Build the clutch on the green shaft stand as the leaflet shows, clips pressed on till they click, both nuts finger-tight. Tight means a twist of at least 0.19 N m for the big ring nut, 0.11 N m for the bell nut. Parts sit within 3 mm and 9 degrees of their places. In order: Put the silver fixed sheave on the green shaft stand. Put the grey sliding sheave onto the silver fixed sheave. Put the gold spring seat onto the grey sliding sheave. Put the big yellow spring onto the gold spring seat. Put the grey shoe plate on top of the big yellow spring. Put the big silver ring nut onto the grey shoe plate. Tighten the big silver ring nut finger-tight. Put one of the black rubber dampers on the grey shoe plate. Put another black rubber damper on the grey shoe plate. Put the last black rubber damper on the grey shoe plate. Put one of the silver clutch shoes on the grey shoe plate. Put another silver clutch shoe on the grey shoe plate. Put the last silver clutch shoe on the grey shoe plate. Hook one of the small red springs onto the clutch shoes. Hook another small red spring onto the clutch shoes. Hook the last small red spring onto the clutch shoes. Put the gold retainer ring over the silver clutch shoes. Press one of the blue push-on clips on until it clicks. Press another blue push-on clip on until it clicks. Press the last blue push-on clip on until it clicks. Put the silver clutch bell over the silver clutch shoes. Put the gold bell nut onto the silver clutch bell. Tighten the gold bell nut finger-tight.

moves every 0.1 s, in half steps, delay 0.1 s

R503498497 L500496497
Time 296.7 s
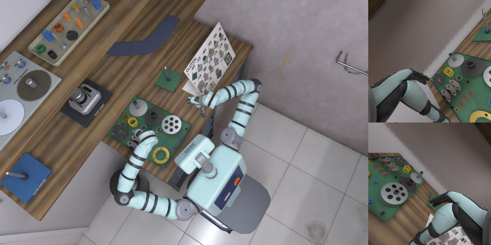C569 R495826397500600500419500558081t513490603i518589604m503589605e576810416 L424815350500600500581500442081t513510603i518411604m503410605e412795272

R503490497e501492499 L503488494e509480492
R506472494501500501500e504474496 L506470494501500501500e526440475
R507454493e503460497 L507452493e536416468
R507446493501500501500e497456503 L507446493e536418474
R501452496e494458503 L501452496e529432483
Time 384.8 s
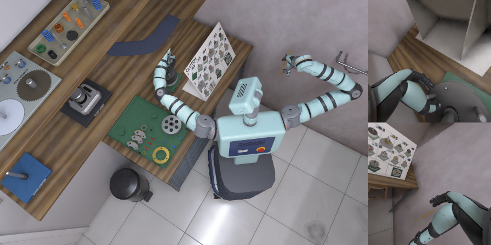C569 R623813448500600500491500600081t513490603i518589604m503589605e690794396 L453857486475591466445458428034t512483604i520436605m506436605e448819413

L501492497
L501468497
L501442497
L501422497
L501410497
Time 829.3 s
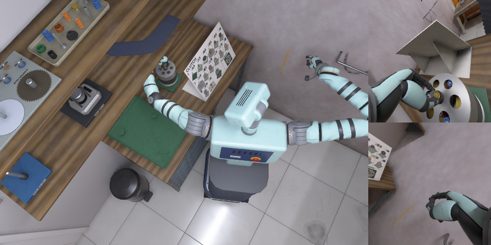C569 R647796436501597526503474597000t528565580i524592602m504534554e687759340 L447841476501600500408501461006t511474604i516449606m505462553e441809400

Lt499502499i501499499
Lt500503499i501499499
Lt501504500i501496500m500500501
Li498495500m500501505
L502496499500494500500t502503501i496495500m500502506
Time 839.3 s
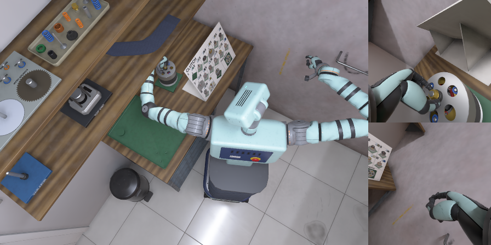C569 R647796436501597526503474597000t528565580i524592602m504534554e687759340 L446842476499600500461499408013t512478604i513442605m505463560e431810384

L503496498502406499500m500500502e489486483
L503498498502406499500m500500502
L502496499502406499500
L500496500500404500500
L499496498500404500500e530514552
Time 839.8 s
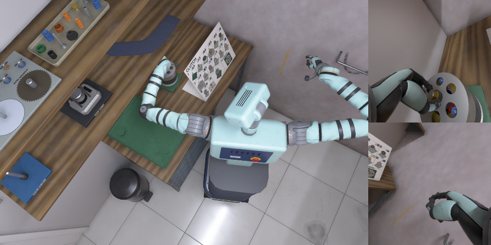C569 R647796436501597526503474597000t528565580i524592602m504534554e687760340 L447842476501600500548500412013t512479604i513442605m505464562e431807385

L501496497501404502500
L502496499499410503500t500499500i500502500
L502496499499444503500t500497500i500504500
hold
Li500504500
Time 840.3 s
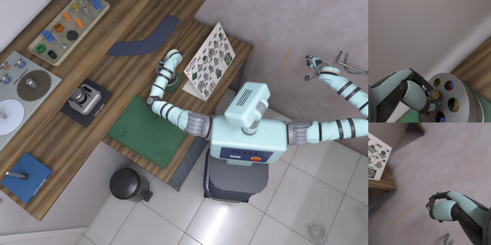C569 R647797436501597526503474597000t528565580i524592602m504534554e687759340 L447842476499600501590501455010t513477604i513445605m505464563e439810396

Lt500497500i500504500
Lt500498501i500504500
Lt500498501i500499500
Lt500497501
Lt500497499i500505499
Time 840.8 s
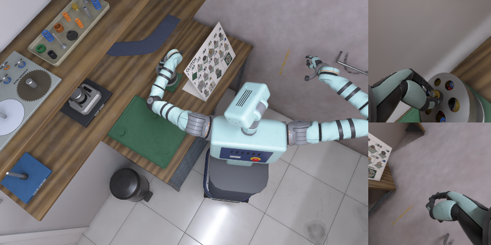C569 R647796436501597526503474597000t528565580i524592602m504534554e687759340 L447842476499600501589501455007t513474605i513445605m505464563e439810396

Lt501494498i501509498m500500498
L499498498500506500500t501494498i501510498m500500497
L499498498499542498500t501493498i502510497
L501498497499580498500t501492497i502510497m500500497
L501498497500598500500t501490497i502511497
L501498497502602499500t500490497i501512496m500500497
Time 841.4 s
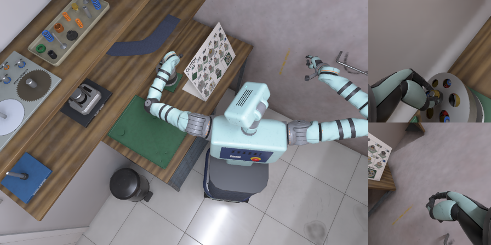C569 R647796436501597526503474597000t528565580i524592602m504534554e687759340 L446842476500600500565500424005t513473604i513448605m505463559e433808387

L501498497502604499500t500489497i502513496
L501500497500604500500t500488496i502515495m500500498e489502473
L501500497500602500500
L501500497501602497500t501486495i503517494m500499498
L501500497501602497500e522518540
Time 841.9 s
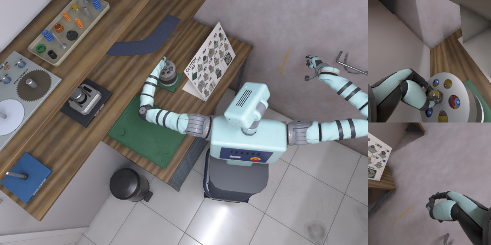C569 R647796436501597526503474597000t528565580i524592602m504534554e687759340 L446842476499600500474500403004t513472604i513448605m505463556e430808383

L501500497500602500500t501484494i503518493m500499498
L501500497500604500500t501483494i503519493m500500498
L501500497500596500500
L501498497500560500500
L501498497498522501500
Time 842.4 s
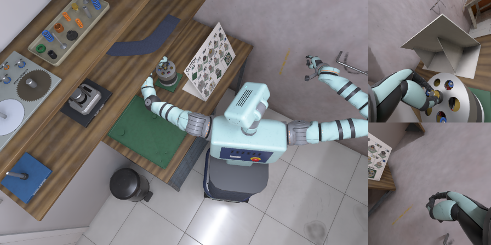C569 R647796436501597526503474597000t528565580i524592602m504534554e687760340 L447842476501600501408501460004t512473604i513449605m505462553e440807400

hold
Lt502484494i503517493
Lt501488496i502513495
Lt501496499i501505499
Lt500501500i500499500
Lt500501500i500499500
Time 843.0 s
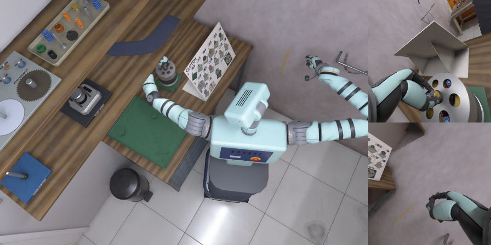C569 R647796436501597526503474597000t528565580i524592602m504534554e687759340 L446842476500600500407500464007t512474604i513447606m505463553e440806400

Lt500502500i500498500
L501498497t500502500i500498500
Lt500505500i500495500m500500501
Lm500501504
Lm500501503
Li500499500m500500505
L501496497500494500500m500500505
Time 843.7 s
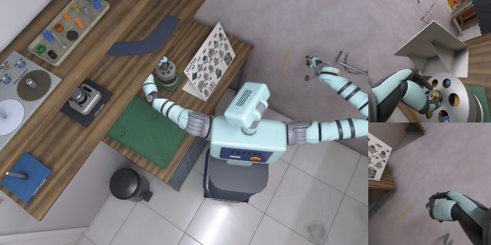C569 R647796436501597526503474597000t528565580i524592602m504534554e687759340 L446842476500600500407500464014t512479604i513441606m505464557e440806400

L501498497500460500500m500500503
L501498497500422500500m500500502
L499496496500406500500m500500502e462514425
L499494496503404501500
L502496499503404501500
